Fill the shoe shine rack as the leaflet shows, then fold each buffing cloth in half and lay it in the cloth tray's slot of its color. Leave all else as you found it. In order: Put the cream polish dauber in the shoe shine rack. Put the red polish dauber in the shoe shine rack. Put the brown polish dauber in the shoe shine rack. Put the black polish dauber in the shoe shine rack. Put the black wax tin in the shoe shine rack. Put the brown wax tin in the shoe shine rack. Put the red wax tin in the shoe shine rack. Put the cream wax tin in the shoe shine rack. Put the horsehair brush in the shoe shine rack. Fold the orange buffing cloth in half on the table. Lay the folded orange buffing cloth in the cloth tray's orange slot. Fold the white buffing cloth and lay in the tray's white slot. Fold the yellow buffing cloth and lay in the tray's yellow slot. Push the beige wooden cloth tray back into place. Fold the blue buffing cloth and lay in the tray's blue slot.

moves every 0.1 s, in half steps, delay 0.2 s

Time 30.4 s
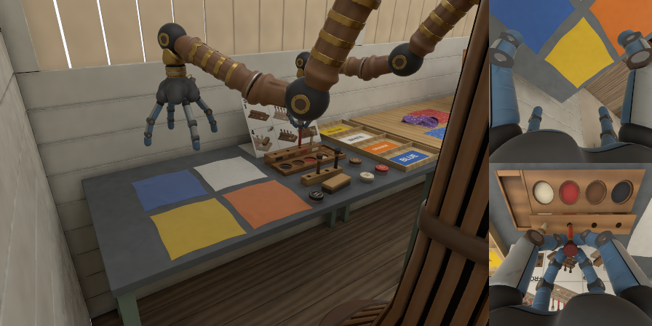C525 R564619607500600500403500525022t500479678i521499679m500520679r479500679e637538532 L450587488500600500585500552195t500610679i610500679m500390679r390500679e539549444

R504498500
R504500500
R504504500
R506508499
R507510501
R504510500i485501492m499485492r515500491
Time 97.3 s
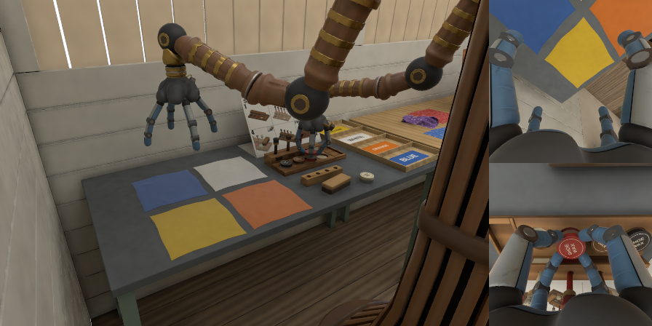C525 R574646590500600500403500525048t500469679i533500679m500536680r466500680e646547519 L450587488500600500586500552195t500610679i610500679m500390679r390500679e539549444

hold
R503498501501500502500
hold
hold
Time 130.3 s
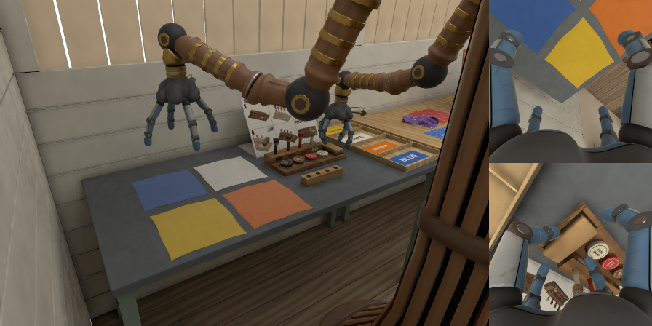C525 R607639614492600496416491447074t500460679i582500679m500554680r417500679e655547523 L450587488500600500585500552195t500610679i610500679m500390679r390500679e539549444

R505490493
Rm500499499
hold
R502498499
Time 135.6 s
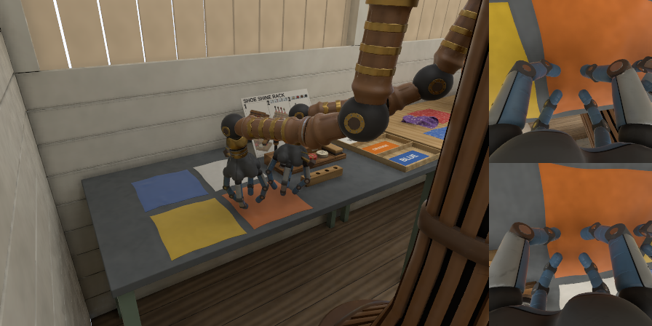C525 R536652517484598492405487527056t500462679i538500679m500538679r463500679e644550499 L501652497515599508526488596055t500538679i538500679m500463679r463500679e568556426

R502506503 L500510500
R501506502 L503510501
L503506501
R502500499 L503504501
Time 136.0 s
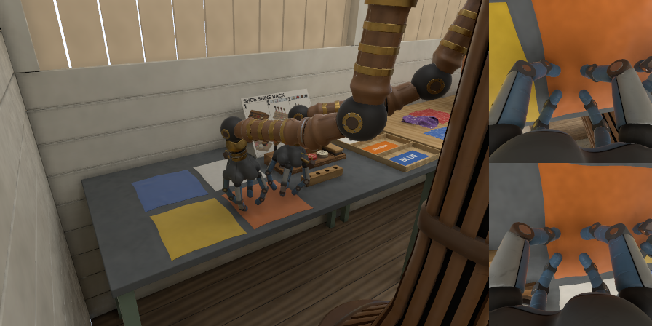C525 R536654518484598492405487527056t500462679i538500679m500538679r463500679e643550499 L501654497515599508526488596055t500538679i538500679m500463679r463500679e567556427

hold
hold
L503498498
hold
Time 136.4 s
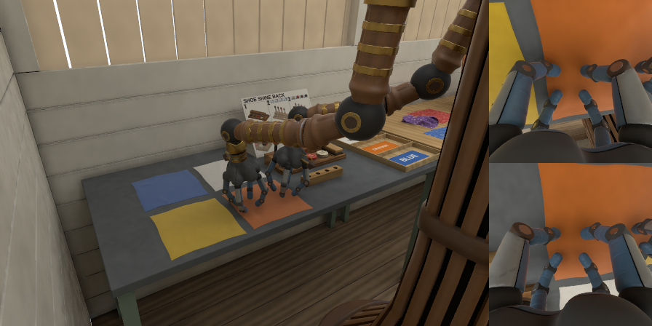C525 R536654517484598492405487527056t500462679i538500679m500538679r463500679e643550499 L501655497515599508526488596055t500538679i538500679m500463679r463500679e567556427

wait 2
R503500501
R502502499 L503502501
R502504499 L503504501
R502504499 L504504500
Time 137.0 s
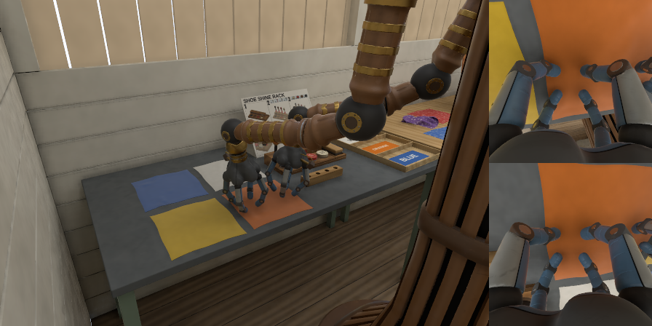C525 R536655518484598492405487527056t500462679i538500679m500538679r463500679e643550500 L501655497515599508526488596055t500538679i537500679m500463679r463500679e567556427

R502504499
R502504499
hold
R502504499 Lm501499501
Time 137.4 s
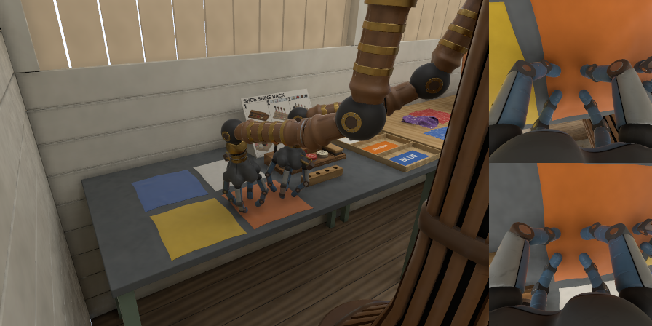C525 R536655517484598492405487527056t500462679i538500679m500538679r463500679e642550500 L501656497514599508526488596055t500538679i537500678m500463678r463500679e567556428

Rr499500500 Li501500501
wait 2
R504504500t500505500i495500500m500495500r505500500 L502504499t500496500i496500500m501504500r505500500
R508504502 L500504496i495500500
Rm500495500 L500504496t500496500m501505500
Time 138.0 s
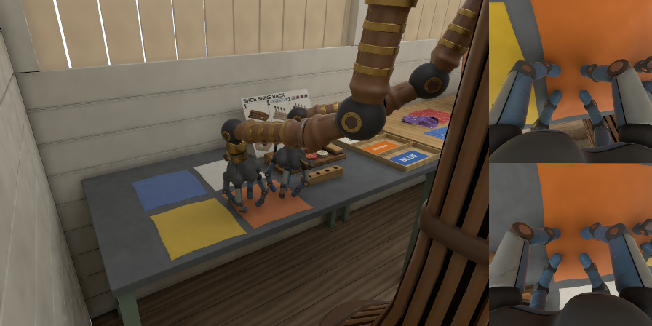C525 R536655518485598492404488527051t500465679i536500679m500536679r464501679e642550500 L500656497514599508526489596052t500535679i536501679m499464679r465500679e567556428

R506504499t500505498i492500497m500492497r508499497 L501504497t500497499i494499498m501506498r506500498
R503504498500500500500t500510496i484500493m500485493r517499493 Lt500491497i486499495m501513495r513500495
Rt500512494i481500491m500482491r519499491 Lt500487494i480498491m501519491r519500491
R502500499t500508497i488500495m500489495r512500495 Li485499493m500514493r514500493
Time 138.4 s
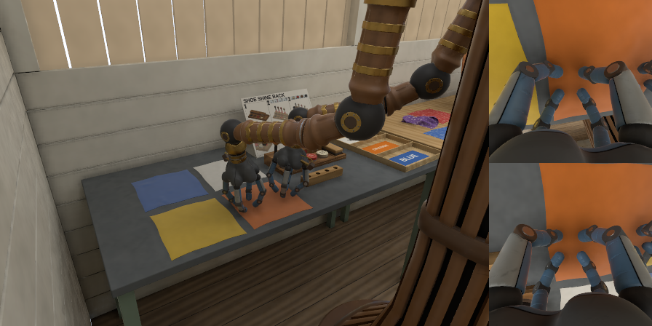C525 R537656518485599492404488527036t500471677i527500676m500527676r473500676e642550500 L500656497514599508526488596040t500530678i529501677m500471677r472500677e567556428

Rt500502500i498500500m500498500r502500500 Lt500507504i510500505m500490505r489500505
R504498500t500489506i516500508m500516508r484500508 Lt500511506
Rt500489505 Lr486500506
R504498500t500498503i507500505m500506505r493500505 L502498499t500497500i501500502m500500502r500500501
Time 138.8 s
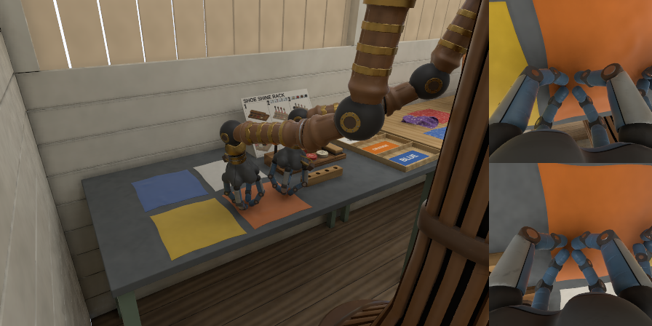C525 R537656518485598492405487527025t500476676i520500674m500520674r480500674e642550500 L500656497515599508526488596036t500529678i526500677m500473677r473500677e567556428

R507502501t500502499i494500498m500495498r506500498 L498502497t500496498i498500499m500502499r505500498
R508506502t500509496i484500492m500484493r515500493 L495502496t500498500i501500501m500499501r501500500
Rt500513493i478500488m500479489r521499489 Lt500499500i500499500m501500500r501500500
Rt500510495i484500492m500484492 Lt500494498i493499498m501507498r508500497
